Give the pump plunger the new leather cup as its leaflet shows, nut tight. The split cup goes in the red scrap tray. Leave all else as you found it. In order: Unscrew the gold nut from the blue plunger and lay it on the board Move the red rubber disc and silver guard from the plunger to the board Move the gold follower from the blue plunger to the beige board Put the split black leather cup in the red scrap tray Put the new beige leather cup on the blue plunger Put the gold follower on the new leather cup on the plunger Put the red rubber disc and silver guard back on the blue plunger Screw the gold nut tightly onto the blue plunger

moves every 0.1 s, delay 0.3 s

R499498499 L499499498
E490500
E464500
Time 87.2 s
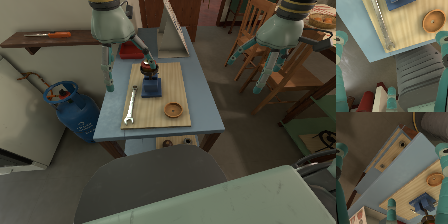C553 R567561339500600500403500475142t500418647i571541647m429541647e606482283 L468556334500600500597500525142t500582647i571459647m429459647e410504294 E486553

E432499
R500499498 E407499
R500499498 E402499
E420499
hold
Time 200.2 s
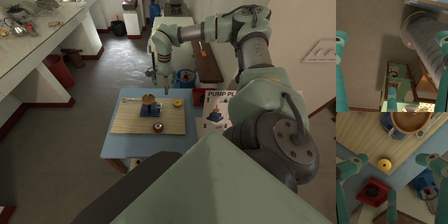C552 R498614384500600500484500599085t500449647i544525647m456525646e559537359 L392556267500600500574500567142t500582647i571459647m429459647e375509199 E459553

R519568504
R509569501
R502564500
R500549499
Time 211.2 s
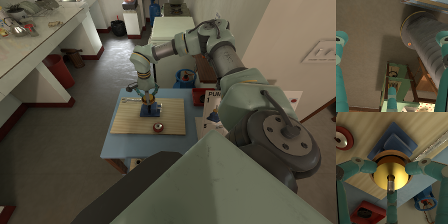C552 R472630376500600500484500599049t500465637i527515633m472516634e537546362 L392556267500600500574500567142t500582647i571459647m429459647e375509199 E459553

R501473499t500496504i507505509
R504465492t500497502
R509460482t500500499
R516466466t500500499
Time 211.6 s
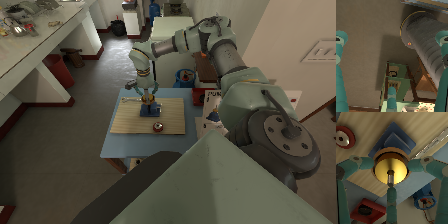C552 R472626376500600500484500599064t500458644i534519640m466520640e538544362 L392556267500600500574500567142t500582647i571459647m429459647e375509199 E459553

R522477453e523484497
R527491443
R528501439
R527515442
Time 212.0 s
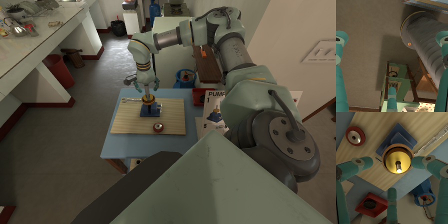C552 R474616371500600500484500599069t500458644i537521644m463521644e542538362 L392556267500600500574500567142t500582647i571459647m429459647e375509199 E459553

R523529448
R517545461
R511556474
R506563486
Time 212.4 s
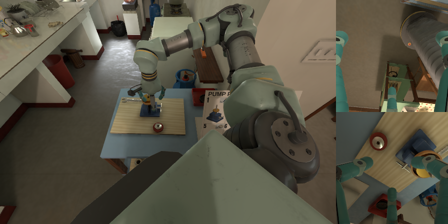C552 R481616356500600501484499599069t500458644i537521644m463521644e549537361 L392556267500600500574500567142t500582647i571459647m429459647e375509199 E459553

R503565493
R502559496
R502549497
R502532497
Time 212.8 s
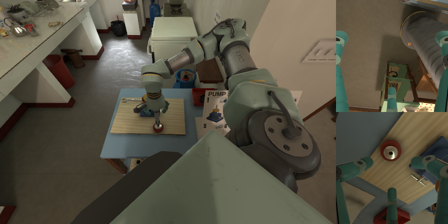C552 R486633346501600500484500599069t500458644i537521644m463521644e549545362 L392556267500600500574500567142t500582647i571459647m429459647e375509199 E459553

R502517498
hold
hold
hold
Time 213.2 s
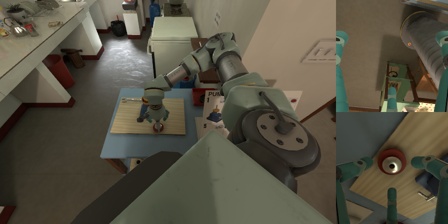C552 R486648345501600500484500599069t500458644i537521644m463521644e546555362 L392556267500600500574500567142t500582647i571459647m429459647e375509199 E459553

hold
R500507499t500501499i498499499m502499499
R500515499
R499522499t500501499
R499524499
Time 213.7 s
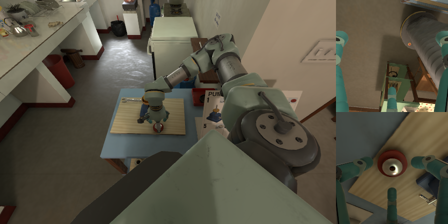C552 R486649345500600500484500599069t500458644i537521644m463521644e546556362 L392556267500600500574500567142t500582647i571459647m429459647e375509199 E459553

R499519499
R500514499
R500507499
hold
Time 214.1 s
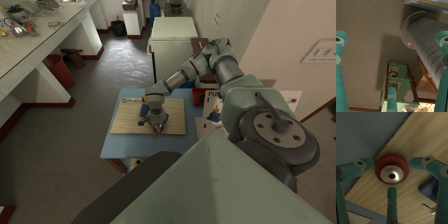C552 R486655345500600500484500599066t500459643i535520643m465521643e544560361 L392556267500600500574500567142t500582647i571459647m429459647e375509199 E459553

hold
hold
Ri501500500
hold
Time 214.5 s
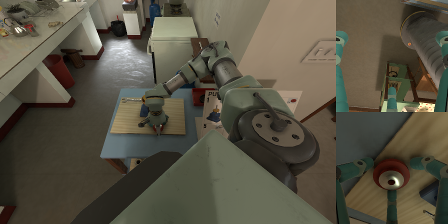C552 R486658346500600500484500599065t500459643i535520643m465520643e544562361 L392556267500600500574500567142t500582647i571459647m429459647e375509199 E459553

Rt500503497i497498495m504498495
R501501499t500505494i496498494m505497494
R500501499t500506493i496498494
R500500499i496498494m504498494
R500500499t500502500i499499500m501499500
Rt500500504i496498500m504497500
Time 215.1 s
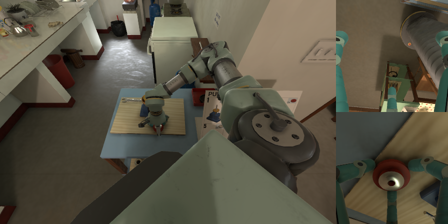C552 R486658345500600500484500599057t500463639i532518638m469518638e544562361 L392556267500600500574500567142t500582647i571459647m429459647e375509199 E459553

Rt500503503i494497500m506496500
hold
Rt500505498i494497497m507496496
R501497500
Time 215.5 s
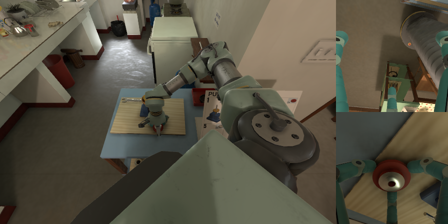C552 R486659345500600500484500599054t500464639i530517636m469518637e543563361 L392556267500600500574500567142t500582647i571459647m429459647e375509199 E459553

R501493500t500505497
R500484500
R500473499
R500460499
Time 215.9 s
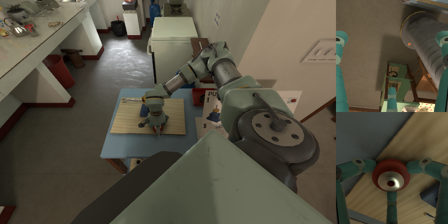C552 R486658346500600500484500599053t500464639i529516636m470517636e543562361 L392556267500600500574500567142t500582647i571459647m429459647e375509199 E459553

R501449499
R502439500
R502432499
R502429499
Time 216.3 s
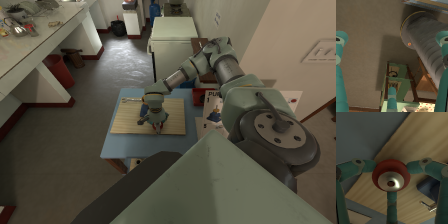C552 R485651346500600500484500599052t500464639i529516635m470517636e545559361 L392556267500600500574500567142t500582647i571459647m429459647e375509199 E459553

R501428501
R496434510m505496498
R489443523
R481460538
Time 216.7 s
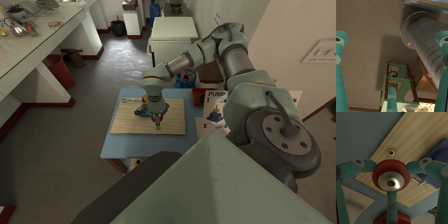C552 R486631346500600500484500599052t500464639i529516635m470517636e549548362 L392556267500600500574500567142t500582647i571459647m429459647e375509199 E459553

R475476550e479484501
R473488558
R473496560
R477505554
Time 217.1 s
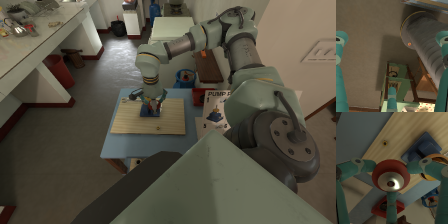C552 R482616353500600500484500599053t500464638i528516635m470517636e550538361 L392556267500600500574500567142t500582647i571459647m429459647e375509199 E459553

R482513543
R489515528
R495512515
hold
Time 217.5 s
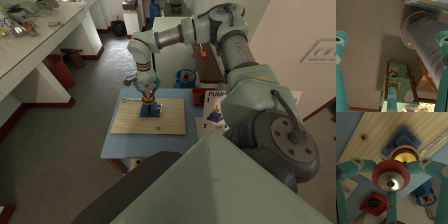C552 R474615370500600499484501599053t500464638i528516635m470517636e543536361 L392556267500600500574500567142t500582647i571459647m429459647e375509199 E459553

R500502501
hold
hold
hold
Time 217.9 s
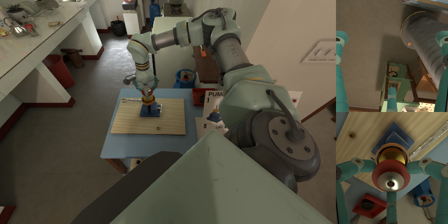C552 R472619375500600500484500599053t500464638i528516635m470517636e539539362 L392556267500600500574500567142t500582647i571459647m429459647e375509199 E459553

R501499499
R501500500
R501501500
R501502500
R501502499
R501503499
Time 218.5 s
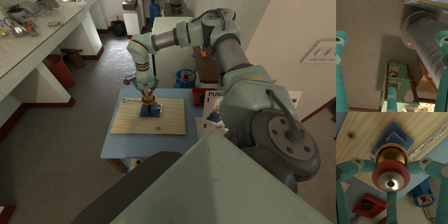C552 R472620376500600500484500599053t500464638i528516635m470517636e539539362 L392556267500600500574500567142t500582647i571459647m429459647e375509199 E459553

R501503499t500506498i495496498
R501503499
R501502499
R501502499
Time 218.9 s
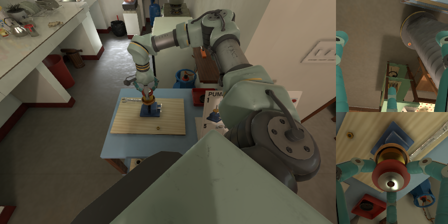C552 R472620376500600500484500599053t500464638i528516635m470517636e538540362 L392556267500600500574500567142t500582647i571459647m429459647e375509199 E459553

R501502499
R501502499
R501503499
R500504499
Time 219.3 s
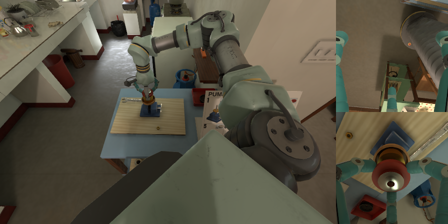C552 R472622376500600500484500599053t500464638i529516635m470517636e538541362 L392556267500600500574500567142t500582647i571459647m429459647e375509199 E459553

R500506498
R500507498
R501507498
R501506499
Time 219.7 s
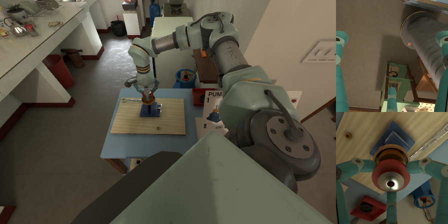C552 R472623376500600500484500599053t500464638i529516635m470517636e538542362 L392556267500600500574500567142t500582647i571459647m429459647e375509199 E459553

R501506499
R501506499
R500506499
R501506498
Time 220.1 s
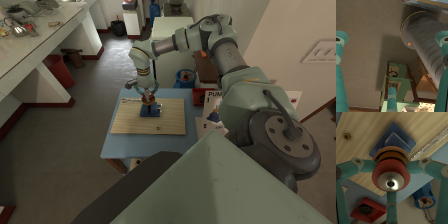C552 R472626376500600500484500599053t500464638i529516635m470517636e538543362 L392556267500600500574500567142t500582647i571459647m429459647e375509199 E459553

R501505498
hold
hold
hold
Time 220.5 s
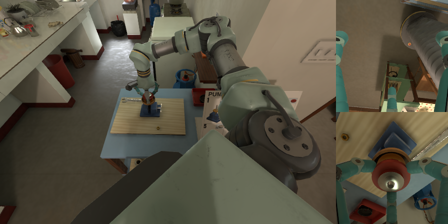C552 R472628376500600500484500599053t500464638i529516635m470517636e537544362 L392556267500600500574500567142t500582647i571459647m429459647e375509199 E459553

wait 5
Ri494497497
hold
hold
R501498499t500503499i497499499m503498499
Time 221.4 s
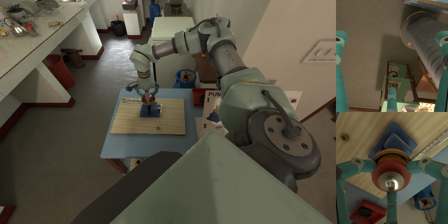C552 R472629376500600500484500599052t500464638i529516635m470517636e537545362 L392556267500600500574500567142t500582647i571459647m429459647e375509199 E459553

R501497499t500499500i500500501m501500500
R500496499t500499501i501501502m499501502
R500494499t500497504i502501504m498501504
R500492499t500497504i503501505m497502505
R500489499t500497504i504502506m496502505
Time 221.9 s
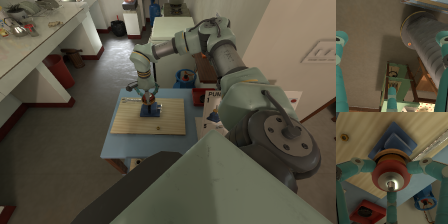C552 R472629376500600500484500599054t500464638i529516635m470517636e537545362 L392556267500600500574500567142t500582647i571459647m429459647e375509199 E459553

R501484499i504502504
R502478498i502502502
R505469491t500500499
R509462481t500500499
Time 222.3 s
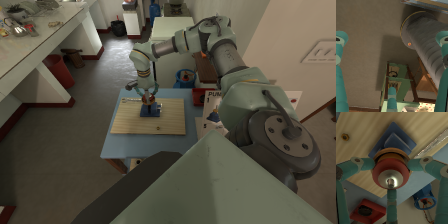C552 R472627376500600500484500599062t500460643i533518641m466519641e537544362 L392556267500600500574500567142t500582647i571459647m429459647e375509199 E459553

R516468465i501501501
R522479451
R527494442i501501500
R528504439
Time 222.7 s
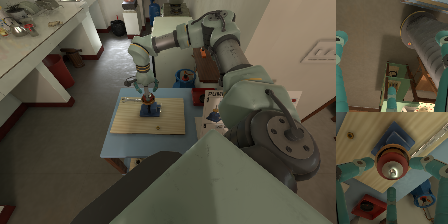C552 R473621375500600500484500599065t500459643i535520643m464520643e540540362 L392556267500600500574500567142t500582647i571459647m429459647e375509199 E459553

R527519443
R523534450
R517549463
R511560476
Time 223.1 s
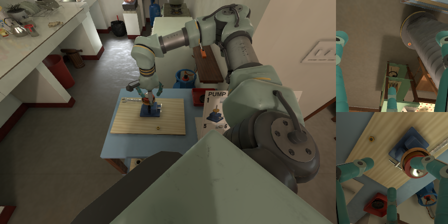C552 R480616360500600501484499599066t500459643i536521643m464520643e548537361 L392556267500600500574500567142t500582647i571459647m429459647e375509199 E459553

R506565487
R503566494
R502560497
R501551499
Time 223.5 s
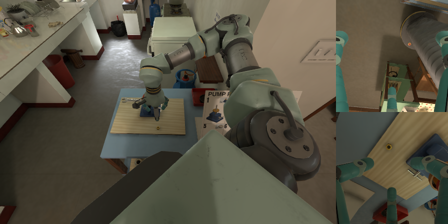C552 R485628347500600500484500599066t500459643i536521643m464520643e550544362 L392556267500600500574500567142t500582647i571459647m429459647e375509199 E459553

R501534499
hold
R501507499
hold
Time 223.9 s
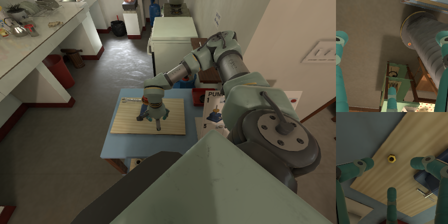C552 R486647346501600500484500599066t500459643i536521643m464520643e546555362 L392556267500600500574500567142t500582647i571459647m429459647e375509199 E459553

hold
R500499499
hold
hold
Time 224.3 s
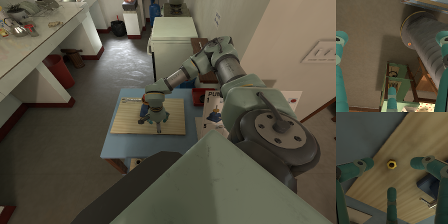C552 R486652346500600500484500599066t500459643i536521643m464520643e546558362 L392556267500600500574500567142t500582647i571459647m429459647e375509199 E459553

hold
R500499499
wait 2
R500502499500507500500t500505496i492495490m508496490
R500506498500513500500t500513490i489494490m511494490
R500510498500519500500i490494491m510495491
R500512497500520500500i491495497m509495497
R500515498500516501500i494497499m505497499
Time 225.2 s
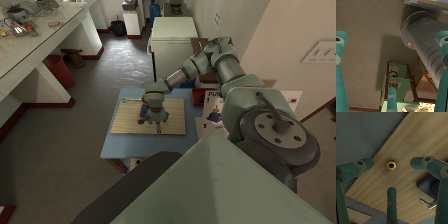C552 R486652346500600500485500599062t500460642i534520641m466519641e545559362 L392556267500600500574500567142t500582647i571459647m429459647e375509199 E459553

R500518498t500502499i495497500m504497500
R500517499t500504500i497498500m503498500
R500512499t500506500
Rt500499499i496498498m504498498
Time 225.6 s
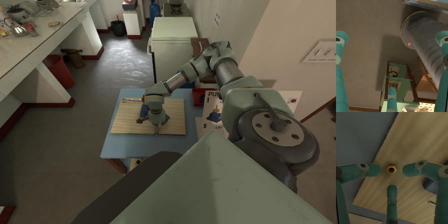C552 R486656346500600500503500600036t500473633i522513633m478513633e545562361 L392556267500600500574500567142t500582647i571459647m429459647e375509199 E459553

Rt500500498i494497497m506497497
R501500499t500500499i499499499m501500499
Rt500504499i498499499m502499499
Rt500503501i503502502m497502502
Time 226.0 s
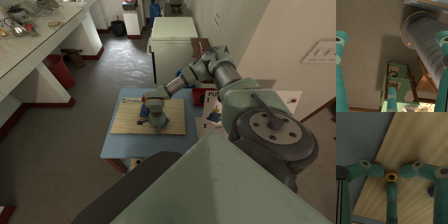C552 R486660345500600500507500600028t500477633i519511633m481511632e545565360 L392556267500600500574500567142t500582647i571459647m429459647e375509199 E459553

Rm498501502
hold
hold
Ri501500500
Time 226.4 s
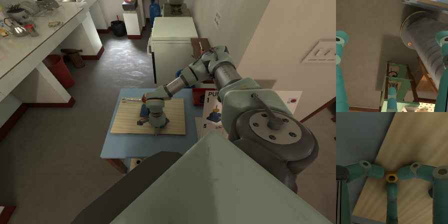C552 R486661345500600500507500600024t500478631i516509631m484510631e545566360 L392556267500600500574500567142t500582647i571459647m429459647e375509199 E459553

hold
R501499499
Rm499500500
hold
Rm499501500
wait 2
Rt500505500i496498500m504498500
hold
Ri496498500
Rt500504500i496498500m504497500
Ri496497500m504497500
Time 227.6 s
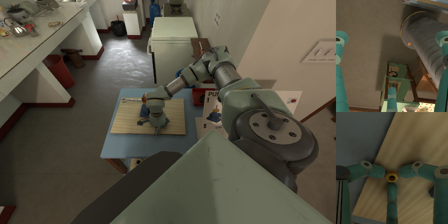C552 R486661345500600500507500600026t500479632i518510632m482511632e545566360 L392556267500600500574500567142t500582647i571459647m429459647e375509199 E459553

Rt500504500i496497500
Rt500499500i499499500m501500500
Rt500501498i497498497m503498497
Rt500504496i494497495m506497495
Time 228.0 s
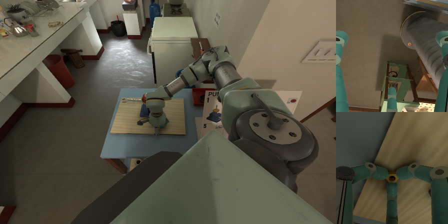C552 R486661346500600500507500600015t500485633i514508633m486508633e545566360 L392556267500600500574500567142t500582647i571459647m429459647e375509199 E459553

Rt500506496i493496494m507496494
Rt500505497i493497496m507497496
R501497499t500504498i494497496
R501494499m506497497
R501487499e498490502
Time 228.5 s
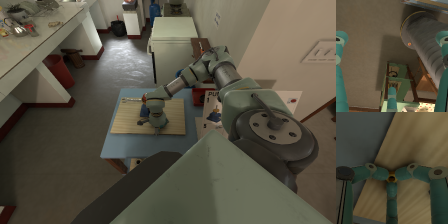C552 R486661345500600500507500600013t500485631i512507632m487507631e545566360 L392556267500600500574500567142t500582647i571459647m429459647e375509199 E459553

R501479498
R501467498
R501455499
R500443500
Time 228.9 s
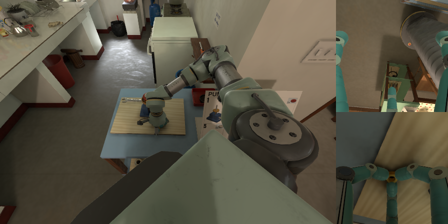C552 R486660345500600500507500600012t500486631i512507631m488507632e545565361 L392556267500600500574500567142t500582647i571459647m429459647e375509199 E459553

R500434501
R501429500500497499500
R500427499500492499500
R497430505500485499500
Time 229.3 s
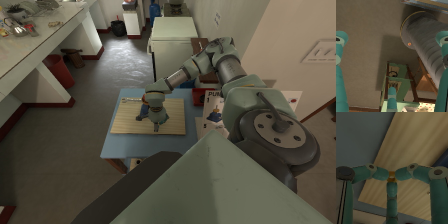C552 R486648345499600500507500600012t500486631i512507631m488507632e547558361 L392556267500600500574500567142t500582647i571459647m429459647e375509199 E459553

R493436515500480499500
R487450530500476500500
R480467545500474500500
R475482555500472500500
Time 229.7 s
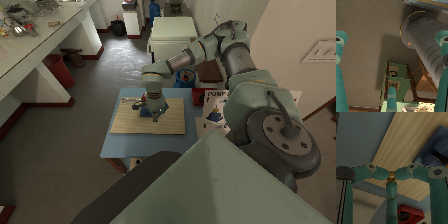C552 R486628346500600500501500600012t500486631i512507631m488507632e551545362 L392556267500600500574500567142t500582647i571459647m429459647e375509199 E459553

R473492561500472500500
R475501559500473500500
R478509551500476500500
R485514536501482500500
